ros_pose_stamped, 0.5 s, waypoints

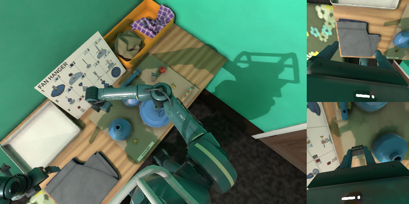R 558 -49 107, 0 1 -100, -93 -36 0, 35. L 406 304 274, 0 0 -100, 0 -100 0, 110. Base. Camera 186 -78 1059, 23 -20 -95, -65 -76 0
right_pose: {position: {x: 0.5581, y: -0.0493, z: 0.1066}, orientation: {x: -0.825, y: 0.565, z: 0.002, w: 0.003}}
right_gripper: {position: 0.0347}
left_pose: {position: {x: 0.4059, y: 0.3040, z: 0.2743}, orientation: {x: 1.000, y: 0.000, z: 0.000, w: 0.000}}
left_gripper: {position: 0.1100}
base: {forward: 0.0000, left: 0.0000, turn_left: 0.000}

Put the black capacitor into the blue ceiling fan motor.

right_pose: {position: {x: 0.5582, y: -0.0495, z: 0.1066}, orientation: {x: -0.825, y: 0.565, z: 0.002, w: 0.004}}
right_gripper: {position: 0.0000}
left_pose: {position: {x: 0.4059, y: 0.3038, z: 0.2743}, orientation: {x: 1.000, y: 0.000, z: 0.000, w: 0.000}}
base: {forward: -0.0011, left: -0.0028, turn_left: -0.006}
